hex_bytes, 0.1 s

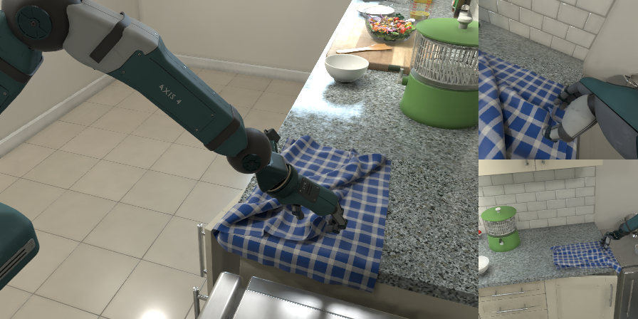R 155 573 662, 13 92 37, 93 2 -38, 47, tips 15 16 124, 21 78 126, 4 78 125. Camera 1523, 0 55 84, 100 -1 0

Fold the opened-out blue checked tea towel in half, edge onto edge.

7FB803806800800800829800800800800800800800800800
